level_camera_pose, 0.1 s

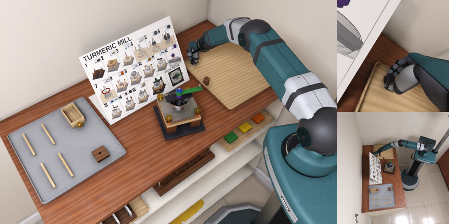R 111 1006 1109, 0 100 0, -32 0 95, 22, tips 15 28 124, 24 66 125, 7 65 125. Base. Camera 1029, -1 78 62, 100 1 0
R528752527500600500468500595022t500500500i500500500m500500500 B500500500

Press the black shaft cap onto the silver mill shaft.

R528749527500600500468500595008t501513497i499494498m500493497
